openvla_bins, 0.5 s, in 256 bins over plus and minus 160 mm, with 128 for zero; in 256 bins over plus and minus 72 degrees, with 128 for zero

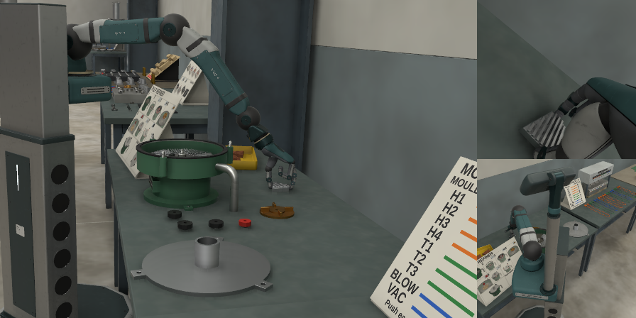R 135 83 1739, -5 99 12, 100 5 -5, 30, tips 16 16 124, 15 78 125, 6 44 63. Base. Camera 482, 4 -97 -23

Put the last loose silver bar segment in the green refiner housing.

128 71 116 130 130 129 37 130 142 123 130 114 122 128 128 128 128 128 128
